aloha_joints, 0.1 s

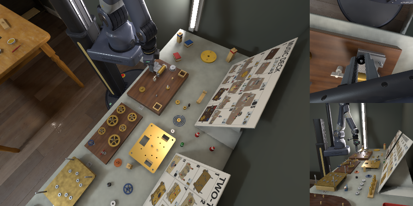R joints 29 24 131 0 24 142, 264 -115 63, 0 0 -100, -16 99 -1, 17. Torso joints 505. Base. Camera 470 -598 720, -18 39 -90, 96 27 -8
[0.512, 0.421, 2.294, -0.006, 0.421, 2.474, 0.15, 0.505, 0.000, 0.000, 0.000]

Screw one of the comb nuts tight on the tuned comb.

[0.511, 0.421, 2.294, -0.008, 0.421, 2.608, 0.07, 0.505, 0.000, 0.000, 0.000]
